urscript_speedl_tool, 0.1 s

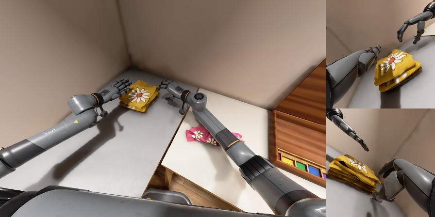R 4 508 524, -52 72 45, -53 -69 49, 57, tips 16 10 124, 27 83 125, 6 84 125, -16 83 121. L -225 499 467, 25 89 38, -39 45 -80, 28, tips 58 -103 74, 33 -143 97, 6 -153 101, -22 -145 97. Base. Camera 1371, 0 78 63, 100 0 0

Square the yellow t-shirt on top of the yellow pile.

speedl(in_tool([0.016, 0.009, 0.047, -0.18, 0.12, -0.17]), a=5) # right
rq_move(101) # right
set_thumb([0.000, 0.000, 0.000]) # right
set_index([0.000, 0.000, 0.000]) # right
set_middle([0.000, 0.000, 0.000]) # right
set_ring([0.000, 0.000, 0.000]) # right
speedl(in_tool([0.000, 0.000, 0.000, 0.00, 0.00, 0.00]), a=5) # left
rq_move(181) # left
set_thumb([0.000, 0.000, 0.000]) # left
set_index([0.000, 0.000, 0.000]) # left
set_middle([0.000, 0.000, 0.000]) # left
set_ring([0.000, 0.000, 0.000]) # left
set_base([0.000, 0.000, 0.00])
